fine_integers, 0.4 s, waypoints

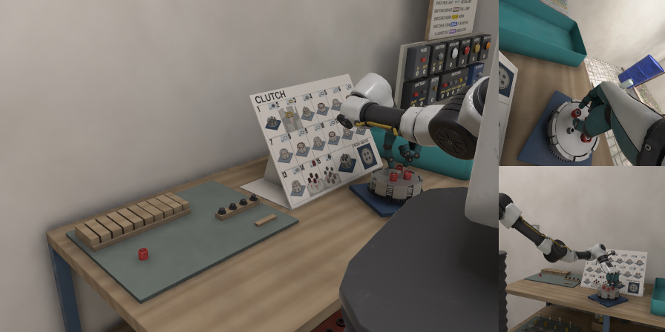R 352 -683 94, 3 -5 -100, -68 -73 2, 12, tips 15 28 124, 15 66 125, 6 44 74, -10 40 66, -21 40 58. Base. Camera 19 395 512, 56 -74 -37, -80 -60 -1
35236,-68344,9377,28915,-11312,776,1177,1528,2801,12387,1549,6606,12549,647,4350,7396,-978,3997,6602,-2129,3979,5835,0,0,0

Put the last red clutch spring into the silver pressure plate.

40236,-59587,12667,30788,-5509,-1163,1180,1546,2850,12390,1537,6530,12542,643,4360,7441,-978,3991,6527,-2129,3879,5935,-9,-2,-14
